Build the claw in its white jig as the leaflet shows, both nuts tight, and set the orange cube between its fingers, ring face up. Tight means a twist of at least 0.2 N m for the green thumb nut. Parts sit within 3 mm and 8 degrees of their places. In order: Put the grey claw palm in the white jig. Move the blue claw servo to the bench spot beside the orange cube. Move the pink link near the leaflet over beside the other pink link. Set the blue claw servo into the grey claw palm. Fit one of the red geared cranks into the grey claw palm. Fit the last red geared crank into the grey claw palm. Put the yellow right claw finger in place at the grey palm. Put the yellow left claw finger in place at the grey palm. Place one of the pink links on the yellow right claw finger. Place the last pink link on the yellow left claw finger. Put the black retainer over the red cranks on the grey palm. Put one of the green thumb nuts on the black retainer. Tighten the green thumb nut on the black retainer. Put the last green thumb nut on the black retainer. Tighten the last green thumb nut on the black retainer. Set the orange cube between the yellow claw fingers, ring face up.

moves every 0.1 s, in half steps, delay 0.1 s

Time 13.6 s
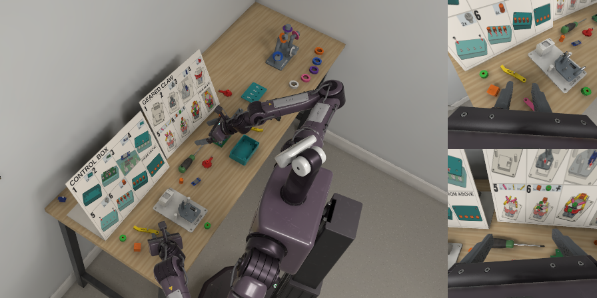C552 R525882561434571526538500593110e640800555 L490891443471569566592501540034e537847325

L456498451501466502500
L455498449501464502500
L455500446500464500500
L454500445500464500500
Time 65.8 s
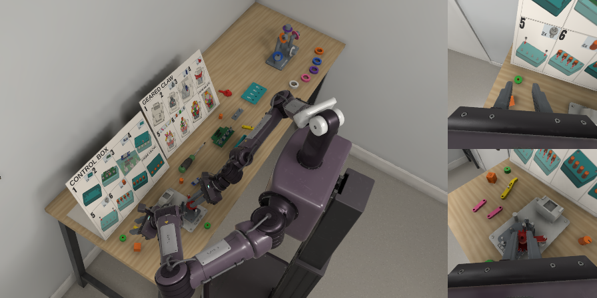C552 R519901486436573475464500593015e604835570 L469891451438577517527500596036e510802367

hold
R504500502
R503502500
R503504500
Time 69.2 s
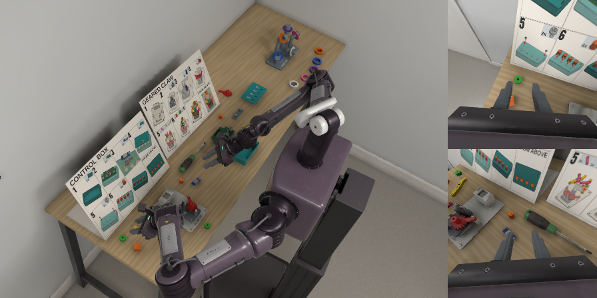C552 R530896536430571490485499599034e636812581 L469891451438577517527500596036e510802367

R523500609501518502500
R523502606501518502500
R523502606500518503500
R523500606500518503500
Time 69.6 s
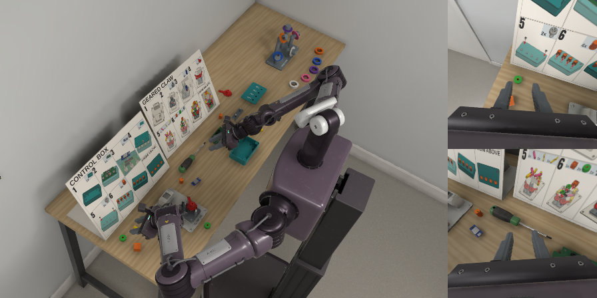C552 R536896563428570500499499600034e647803580 L469891451438577517527500596036e510802367

R523500606501518502500
R522500607501518502500
R522500607500516503500
R525502607501516502500
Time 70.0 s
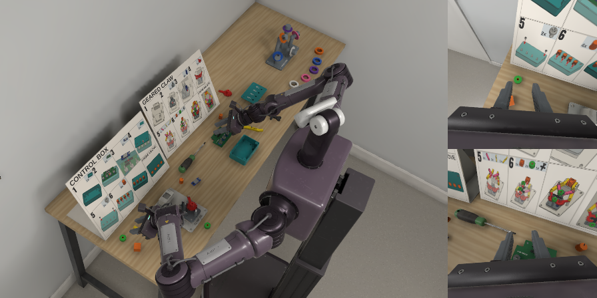C552 R541897584428569509511499599034e649800579 L469891451438577517527500596036e510802367

R525502604500518500500
R523500606498518501500
R523500606501516502500
R522500604501514502500
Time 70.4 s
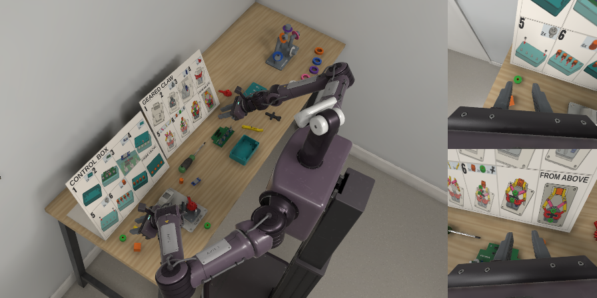C552 R546897608429568517524500597034e650799579 L469891451438577517527500596036e510802367

R522500604501514502500
R523500606501514502500
R522502604501514502500e472518508
R522504601501512502500
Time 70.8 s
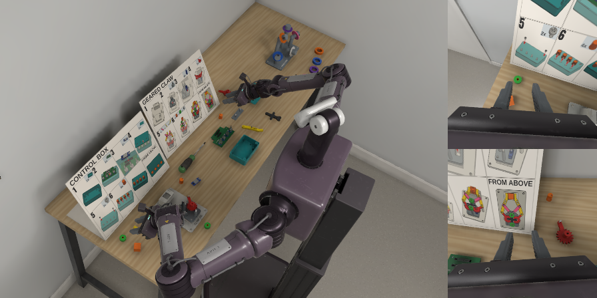C552 R551898631430567525534500594034e647802580 L469890451438577517527500596036e510802367

R519510591501510502500
R519524573500508500500
R512528552
R506532529
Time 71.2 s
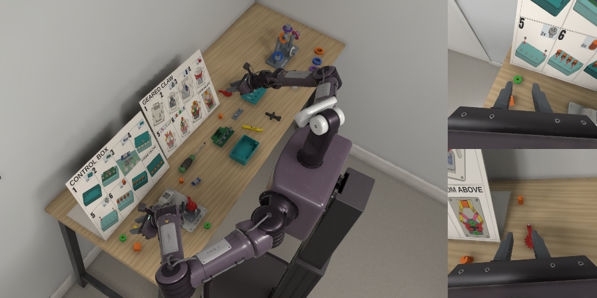C552 R556902653432566530541501591034e638810581 L469890451438577517527501596036e510802367

R505526512
hold
hold
hold
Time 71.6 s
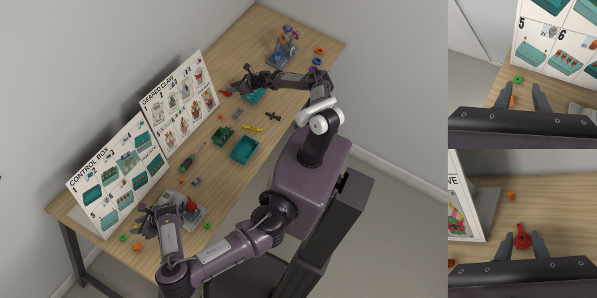C552 R557907656432566531541501591034e635813581 L469891451438577517527501596036e510802367

hold
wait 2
R500496497
R499496496
R500496497
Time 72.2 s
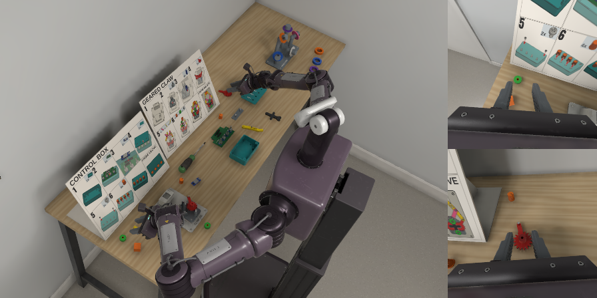C552 R557907656432566531541500591034e635813581 L469891451438577517527501596036e510802367

hold
hold
R493506498500502500504
R487516500
R489522499499500498500
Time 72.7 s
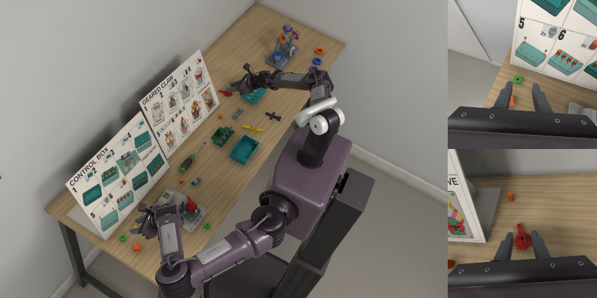C552 R556907657432566531542500591034e634814581 L469890451438576517527500596036e510802367

R494522500
R499518498
R500512497
hold
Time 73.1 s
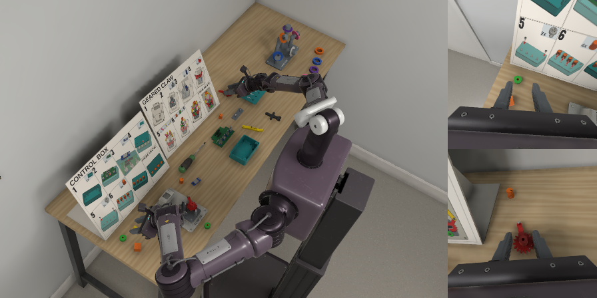C552 R554913657433567531542501591038e629819580 L469891451438577517527500596036e510802367

hold
R502496499
hold
R500498497500500500462
hold
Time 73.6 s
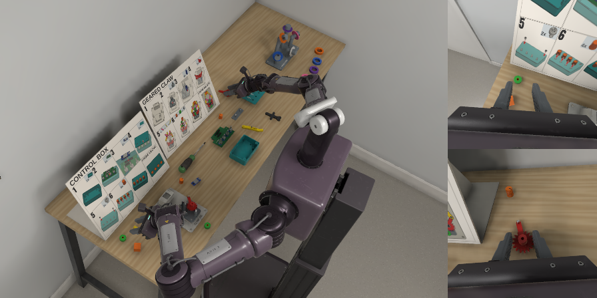C552 R554913657433567531542501591038e629819580 L469890451438577517527500596036e510802367

hold
hold
hold
hold
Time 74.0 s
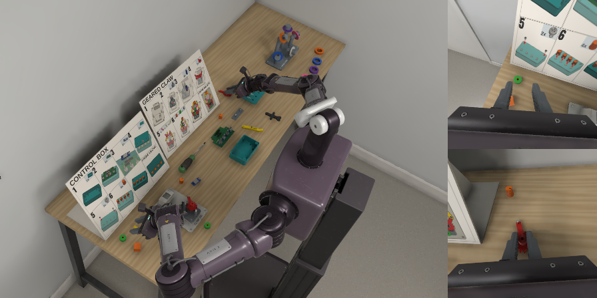C552 R554913657433567531542501591015e629819580 L469890451438577517527501596036e510802367

R502494499
R503480497
R502464496
R502450496
